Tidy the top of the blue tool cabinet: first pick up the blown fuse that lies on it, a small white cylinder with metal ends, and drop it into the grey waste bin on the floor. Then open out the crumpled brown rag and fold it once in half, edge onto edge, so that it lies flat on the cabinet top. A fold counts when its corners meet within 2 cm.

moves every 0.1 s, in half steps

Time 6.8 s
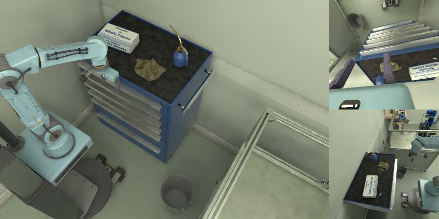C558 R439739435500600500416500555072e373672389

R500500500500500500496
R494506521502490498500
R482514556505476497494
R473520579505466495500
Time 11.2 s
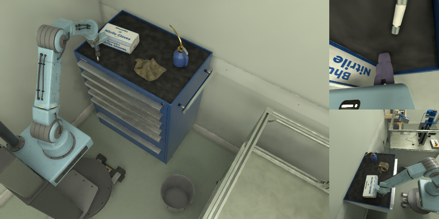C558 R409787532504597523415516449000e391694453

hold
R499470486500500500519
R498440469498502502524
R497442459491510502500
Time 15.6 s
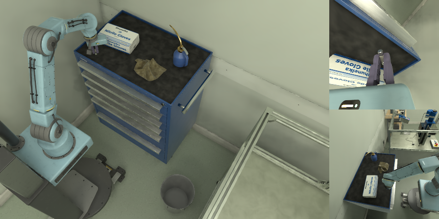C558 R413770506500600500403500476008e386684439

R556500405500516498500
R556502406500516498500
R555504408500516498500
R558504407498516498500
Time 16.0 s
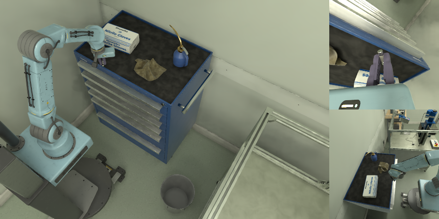C558 R425771486502600501401502488008e387679427

R558502407498516500500
R555500408500516500500
R555500408500516498500
R555500408498516498500
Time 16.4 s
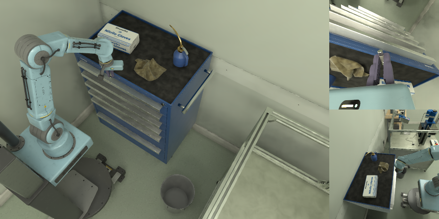C558 R438771466502600500400502500008e388676417

R555502408498516498500
R556504406500514498500
R555506408500516498500
R555510410500516498500
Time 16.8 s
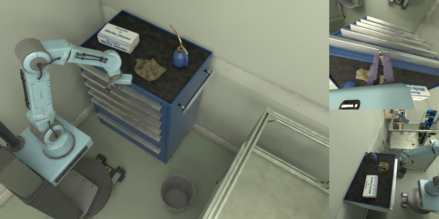C558 R450772446504600500401503512008e390675411

R557518411500516498500
R559524413498518498500
R559534419498518498500
R559542421500518498500
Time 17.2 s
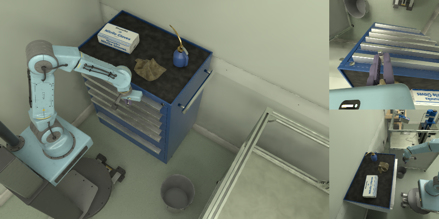C558 R463778428505600500403505525008e397676410

R558550427501516496500
R557556433501514494500
R556566439501512492500
R555574445501512492500
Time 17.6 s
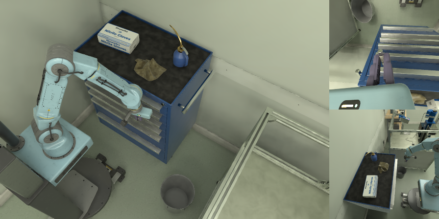C558 R475792414508600500407508535008e411682412

R553580453501512492500
R552584459501512492500
R550588462501510492500
R547590468501510494500
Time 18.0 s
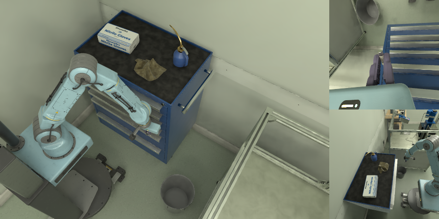C558 R486810405513599500410512543008e430692410

R544592469501510494500
R544594471501510492500
R546594472501510492500
R546594472501510492500
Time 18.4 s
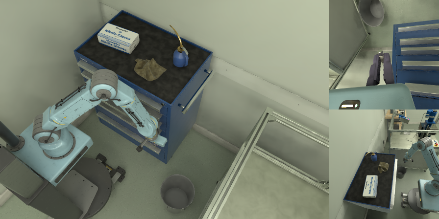C558 R496831398517598499414515549008e447706404

R545594474501512492500
R543592473503512492500
R545594474503510492500
R545592474501510492500
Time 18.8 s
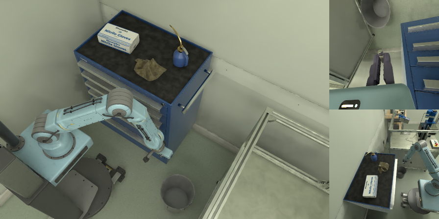C558 R506851391522598499420518557008e461724395

R545592476501510494500
R547592474501510494500
R548592472501510492500
R546592472501510492500
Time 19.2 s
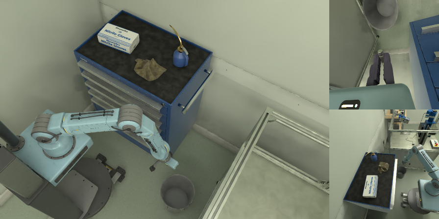C558 R516871385526597498425521563008e469745389

R547590474501510492500
R547592474501510492500
R548594472501510492500
R546590472501510492500
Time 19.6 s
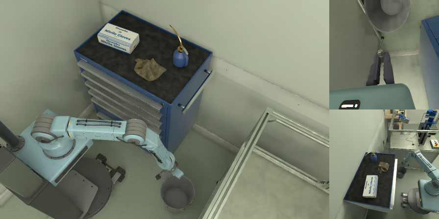C558 R526891378530595497431524568008e473767385

R546590472501510494500
R546588472501510494500e493622507
R543580475501510492500
R538572479501510492500
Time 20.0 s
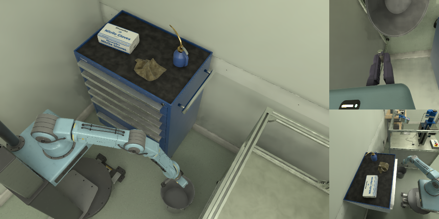C558 R535910372534594496438526574008e472793385

R531556485
R517530497500502498500
hold
hold
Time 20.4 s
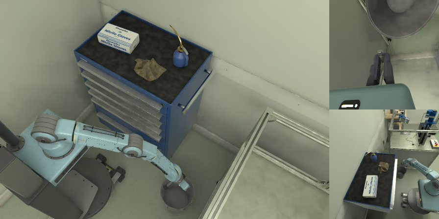C558 R538915370535593495439527575008e468806386

hold
hold
R500500502500500500522
hold
hold
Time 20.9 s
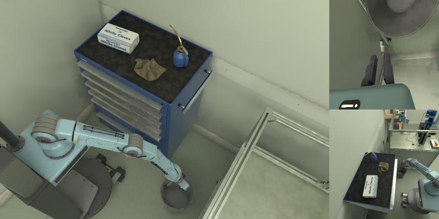C558 R538915371535593495439527575022e468806386

hold
hold
hold
hold
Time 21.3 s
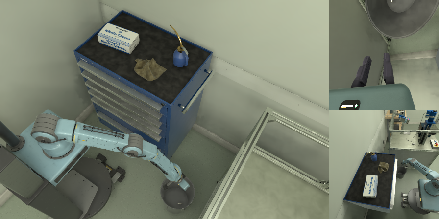C558 R538915371535593495439527575031e468806386

hold
hold
hold
R500498500
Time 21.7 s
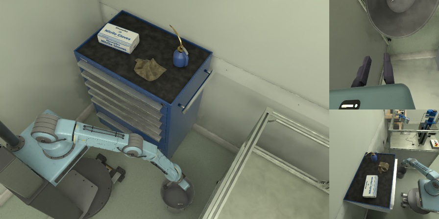C558 R538915371535594495439527575031e468806386

R500488500e500488498
R502472500e498474498
R502456500e500456500
R498448500e504444501
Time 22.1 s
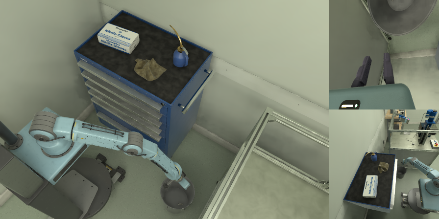C558 R538908371535594495440527575031e468800386

R500446500e504442499
R502456500e500456500
R498464500e500464500
R498464500e500462500
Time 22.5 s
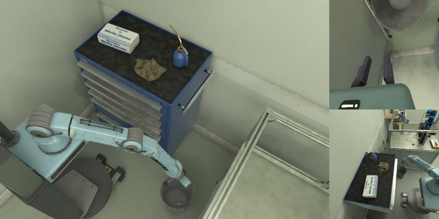C558 R538898371535593495439527575031e469790386

R500462500e500462500
R500470500e496474501
R500482500e494488501
R500496500e496500501
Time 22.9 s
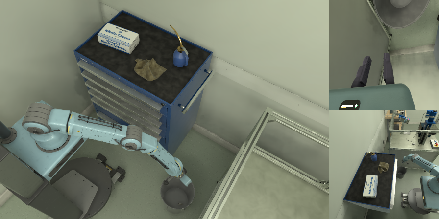C558 R538893370535594495439527575031e468784386

Re500502500
hold
hold
R487466506502500502500
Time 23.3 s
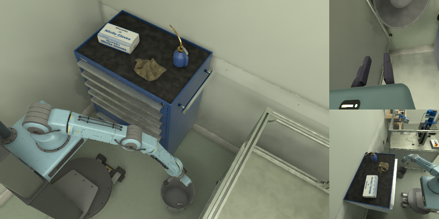C558 R538893371535594495439526575031e468784386

R475434514501498504500
R472412519501496506500
R467410523501494508500
R469400523500494510500
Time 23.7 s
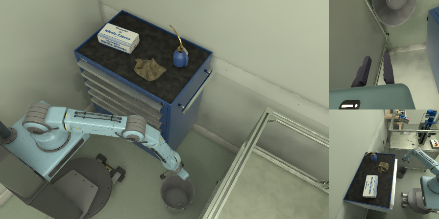C558 R531874375531595497436523573031e473759385

R467398523500496510500
R465398522500496510500
R463400522502496511500
R466398520502496511500e483394527
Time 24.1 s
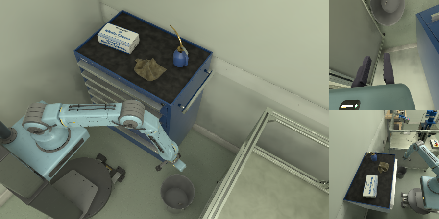C558 R524852379524597498433518572031e472735388

R466400520500496510500e478400533
R466400520501494508500e472402531
R464400518501494508500e468408531
R464400520500496510504
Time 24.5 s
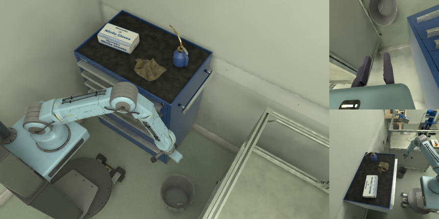C558 R516831383519598499429514569031e466713395

R463400522500496510500
R464400520500496510500
R464398520500496510497
R465402526500496510500
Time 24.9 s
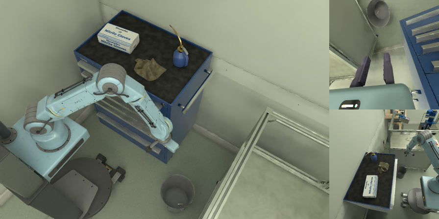C558 R508809388512599499426510567032e456695402

R466404530502494511500
R465404538502494511500
R463410546500496510500
R463414558500496510500
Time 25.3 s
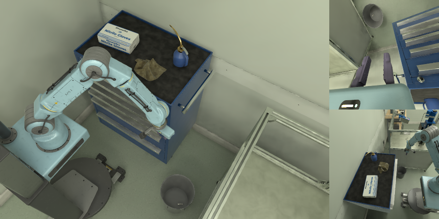C558 R500789397505600500423504564031e444681408

R463420567500494512500
R465430571500486510500
R470440576501474504500
R473450580500466502500e452472530
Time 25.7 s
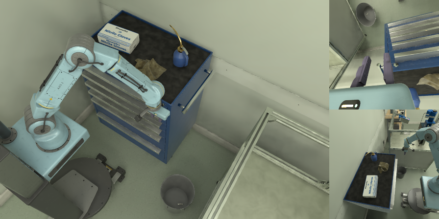C558 R493775412501600501415500553031e432672415

R474458587500464502500
R475466595500464500500
R476472599500464500500
R477480602500466500500
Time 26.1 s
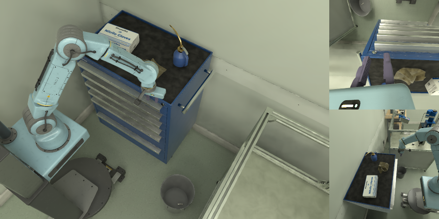C558 R487768433500600500404500528031e423668421

R481488602500466500500
R482492600500466500500
R481494604500466500500
R481494604500468500500
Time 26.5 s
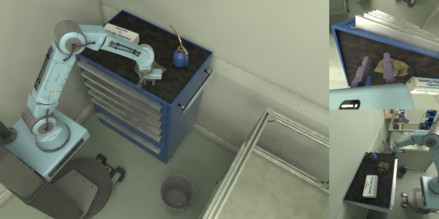C558 R483766455500600500400500502031e420669428

R481494602500468500500
R486496579502476500500
R493498537502490500500
hold
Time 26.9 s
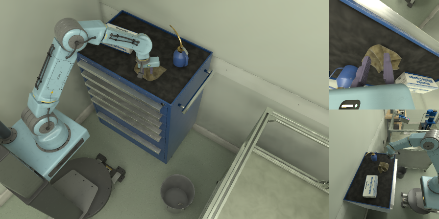C558 R480765469500600501401500489031e420672434

R500500498500500500500
hold
B504500500
B516500500
B532500500
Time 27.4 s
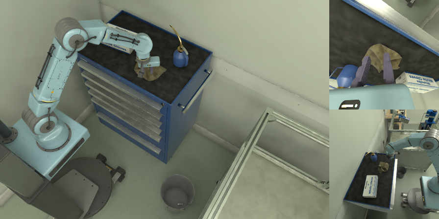C558 R481765470500600501401500489031e421672436

R503504505 B544500500
B546500500
B541500500
B528500500
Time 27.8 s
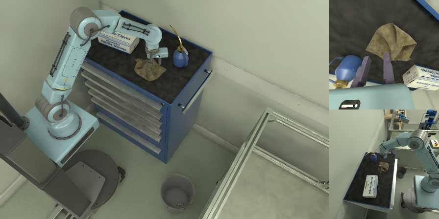C558 R492765486500600501401500489031e431672452

hold
hold
hold
hold
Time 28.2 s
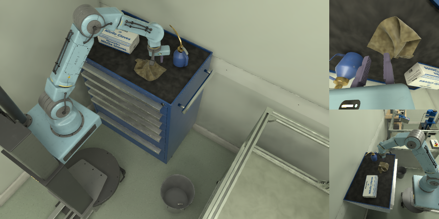C558 R493765488500600501401500489031e433672454

hold
hold
R507534507500502500500
R516570515
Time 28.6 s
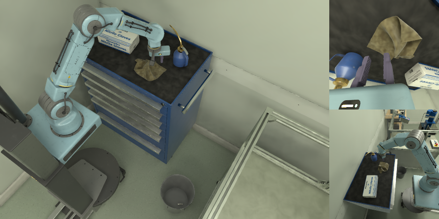C558 R494768489500600501401500489031e434673455

R519586518498504502500
R518576515
R510558512500502500500
R505538505
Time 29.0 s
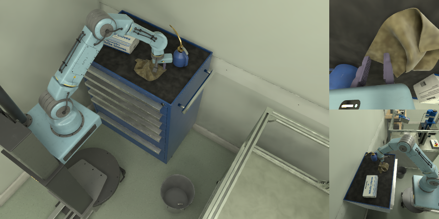C558 R497784492499600499400499491031e442683461

R502516502
hold
hold
R498500500500500500488
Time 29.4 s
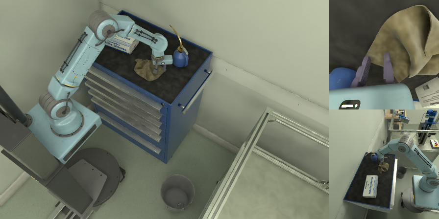C558 R498786493499600500400499491031e443684462

hold
R500500500
hold
R500500500500500500490
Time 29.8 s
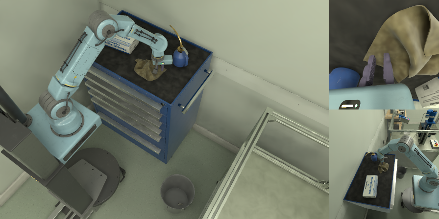C558 R498787493499600500400499491019e443684462

hold
hold
hold
R500500500500500500492
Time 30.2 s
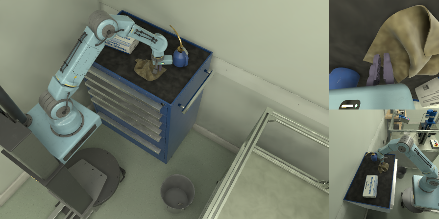C558 R497787493499600500400499491009e443684462

hold
hold
hold
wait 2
R500496500500500500532
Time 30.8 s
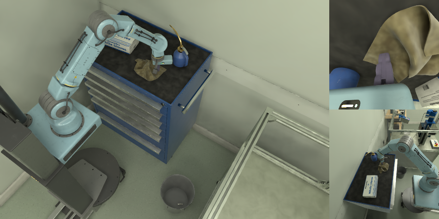C558 R497787493499600500400499491000e443684462

R500494500
R502502500
R504514503
R504512503
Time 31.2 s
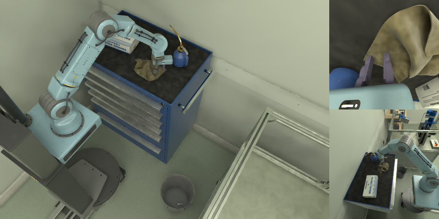C558 R498787493499600500400499491030e443684462

hold
R500506500500500500489
hold
hold
